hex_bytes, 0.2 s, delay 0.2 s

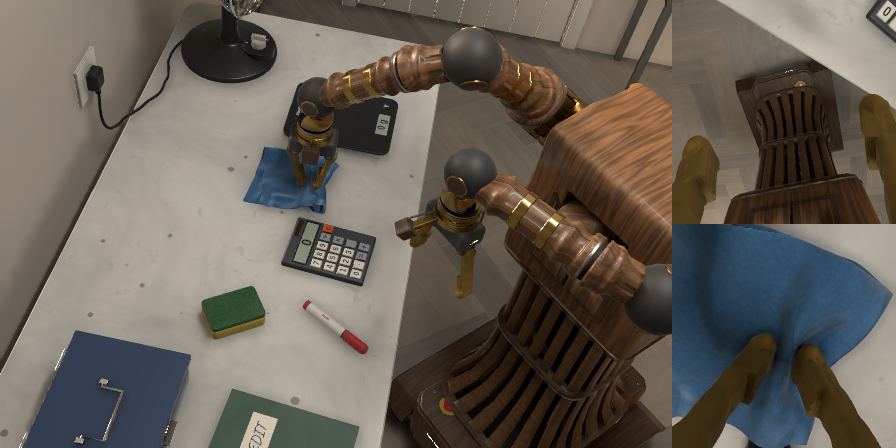R 65 1207 1108, 0 100 1, 99 0 -13, 14. L 267 1046 797, 0 100 0, -57 0 82, 100. Camera 1965, 7 77 64, 100 -10 0

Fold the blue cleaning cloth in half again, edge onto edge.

7FC81D800800800800A4E800800800800800800000
